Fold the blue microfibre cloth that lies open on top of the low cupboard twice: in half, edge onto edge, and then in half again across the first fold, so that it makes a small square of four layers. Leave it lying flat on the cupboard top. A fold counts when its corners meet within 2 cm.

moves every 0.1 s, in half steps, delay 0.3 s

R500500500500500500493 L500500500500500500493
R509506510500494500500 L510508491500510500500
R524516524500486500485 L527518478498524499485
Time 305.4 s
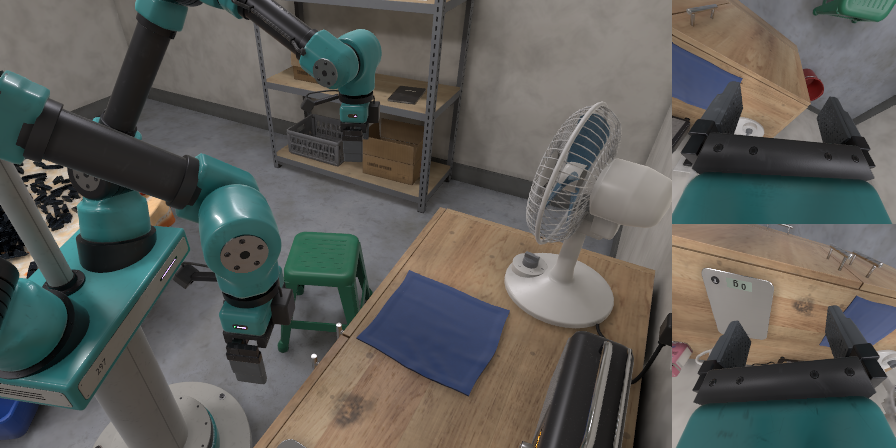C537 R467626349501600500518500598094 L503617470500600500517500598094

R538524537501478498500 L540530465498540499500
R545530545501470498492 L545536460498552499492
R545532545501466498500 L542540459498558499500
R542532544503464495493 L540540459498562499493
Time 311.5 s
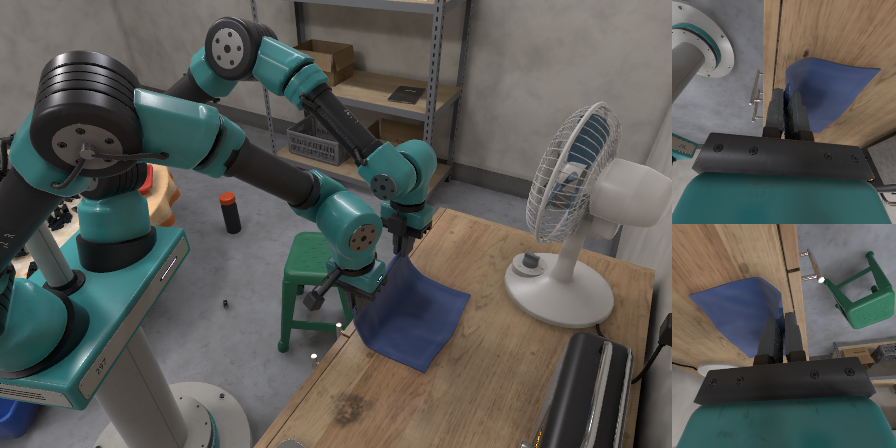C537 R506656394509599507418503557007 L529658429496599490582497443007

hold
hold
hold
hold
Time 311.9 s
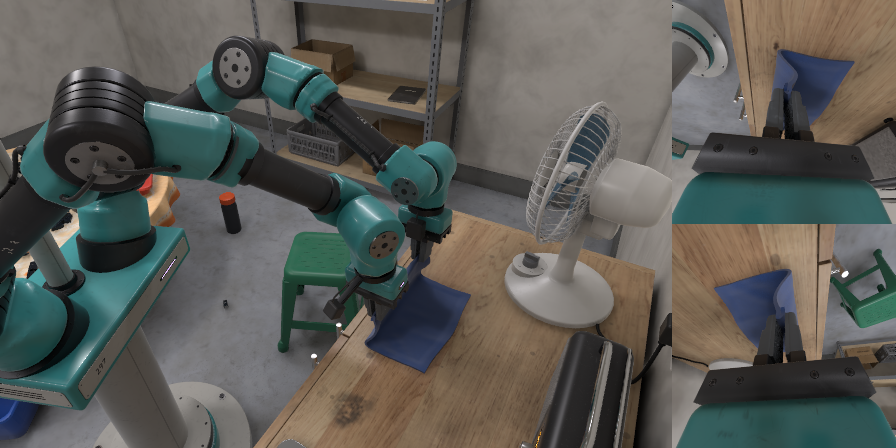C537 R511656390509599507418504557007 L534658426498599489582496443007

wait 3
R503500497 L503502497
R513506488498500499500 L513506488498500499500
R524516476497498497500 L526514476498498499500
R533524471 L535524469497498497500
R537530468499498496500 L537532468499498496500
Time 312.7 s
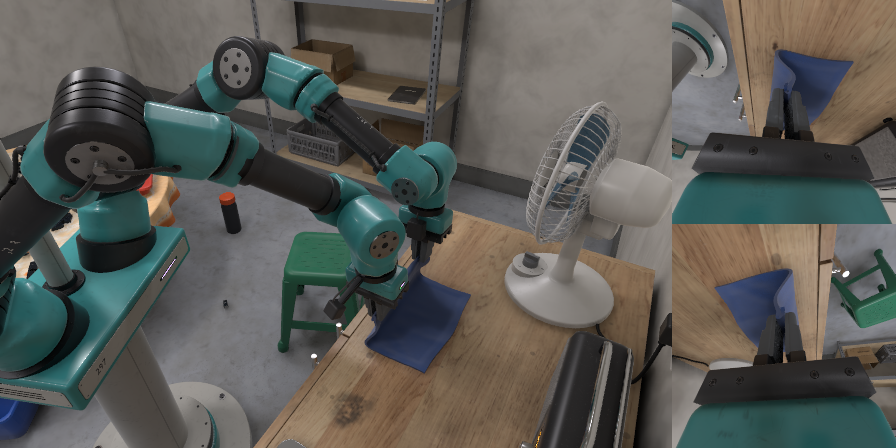C537 R512656389510599506418505557007 L535658425498599489582495443007

R535536471497498497500 L534536473499498496500
R531538476497498497500 L531540476
R522538483499498498500 L525538484498498499500
R517534487499498498500 L517534487
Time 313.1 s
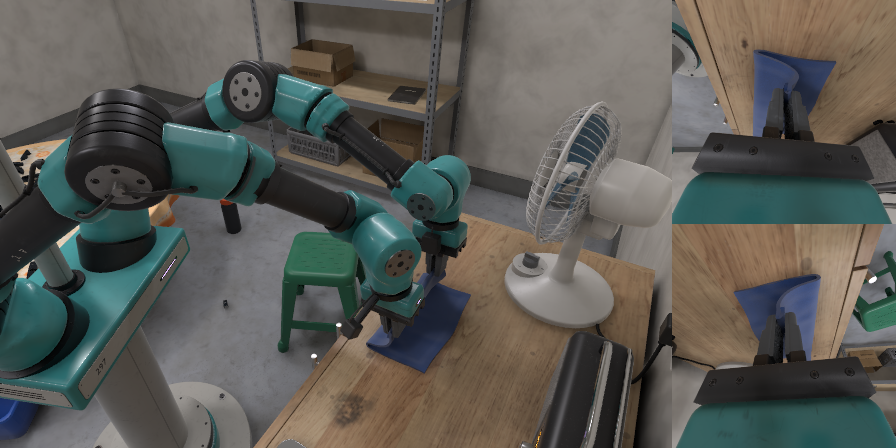C537 R520663382512599505417507556007 L543665418500599487583493445007

R514528492 L514528490499498498500
R508522493500500500512 L510524493499500498512
R503512497
hold
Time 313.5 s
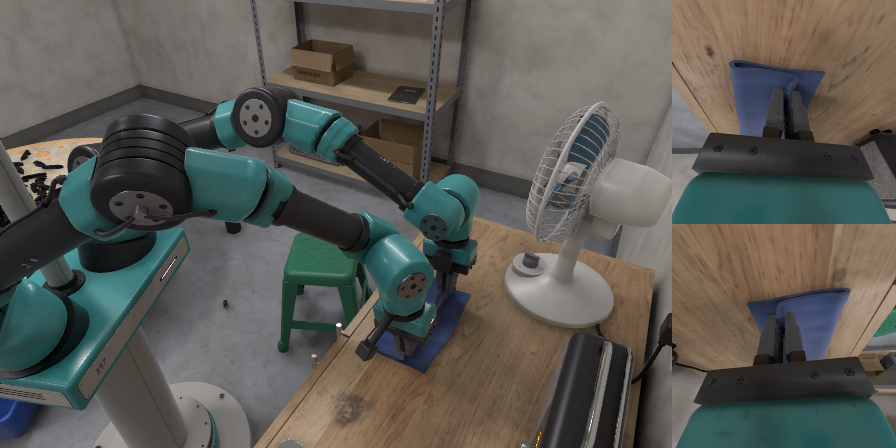C537 R524670380513599504417509554007 L547672415501599486584492446007

R500500500 L500500500
hold
hold
hold
hold
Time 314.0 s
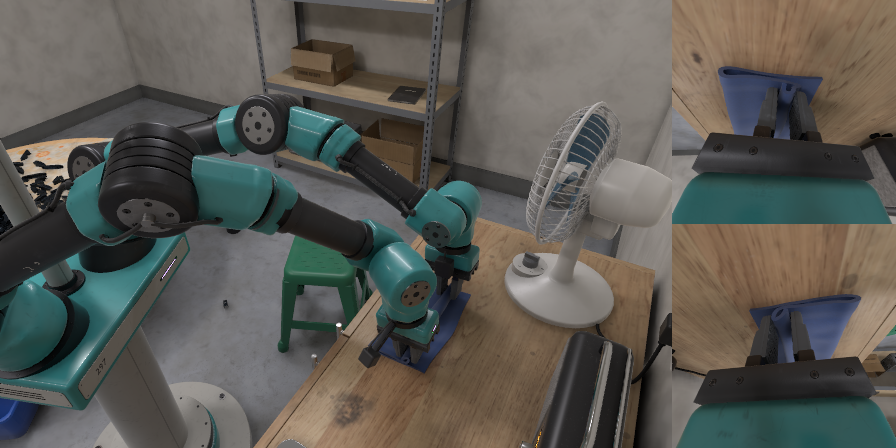C537 R524672379513599504417508555019 L548674415501599486583491445019

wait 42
R502500499500500500514 L500498500500500500514
R504492499 L501492498
R505484496500500500513 L505484496500500500518
R505474496 L505474496
R503466497500500500509 L503468497501494502500
R492454500503504497500 L499462502501474504500
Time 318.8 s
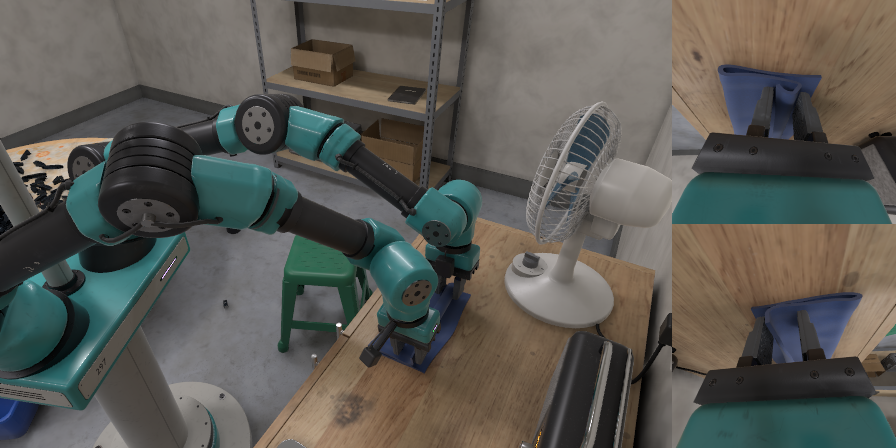C537 R525670379513599504417508554037 L548672415502599486583491445037

R478448502505508496511 L495464510504452505500
R460440497509510495500 L491470513504436507500
R445438491511514495513 L493484510503432510500
R430438481513516494500 L495490510502432508500
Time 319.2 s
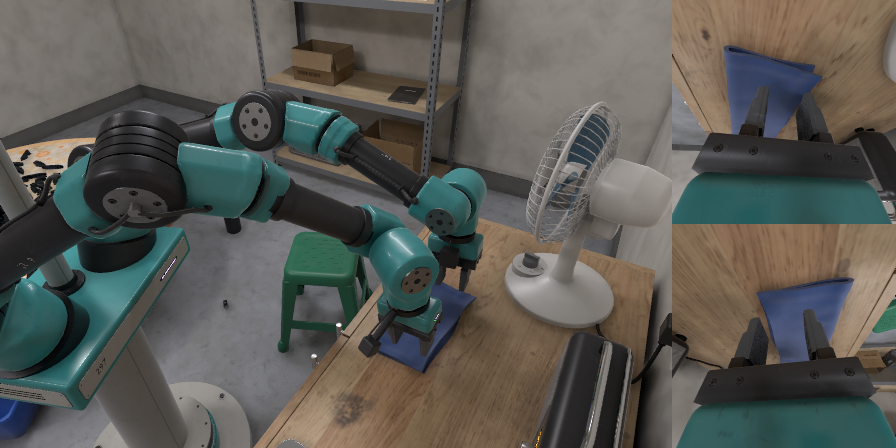C537 R523660379515599506418509557054 L548664415502599488592494462037

R417440474515516494513 L496494509504430507500
R406444465517518493500 L496498507505430509500
R403454460515518494512 L498502509503432510500
R403462453513516494500 L500504508502432508500
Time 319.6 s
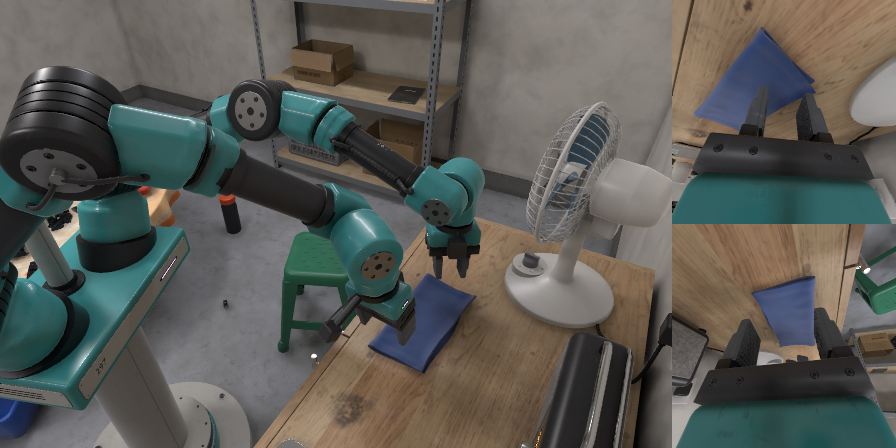C537 R508647375521597514426507567076 L547661418501600491599500515037

R404466449513514494507 L502508506502432508500
R405472445511512495500 L504512501503430510500
R414480448509510495500 L506514500502436508500
R425486449508508498500 L504510501504460505500
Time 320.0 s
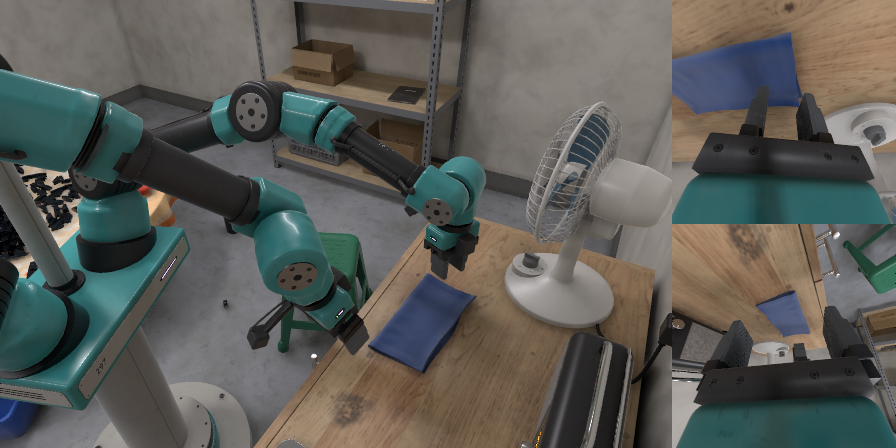C537 R487638365529594521435503576094 L547662419498600493577506563037

R438492453504506499500
R448496459502502499500
R459498468
R477500480
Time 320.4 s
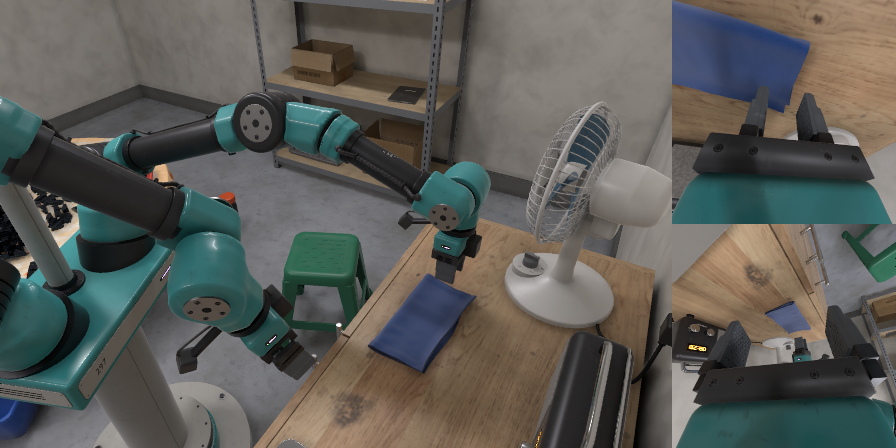C537 R470634353533591524440500580094 L548664419496600495554507584037

R494500493
hold
hold
L505522494500508500500
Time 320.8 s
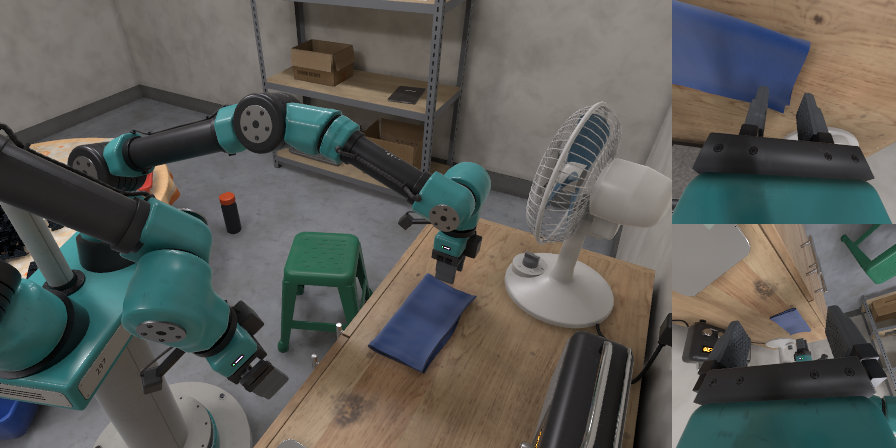C537 R464634349533591524440500580094 L548664419496600495555507583037

L508544491500514500500
L506552492500512500500
L503542497
L502536499
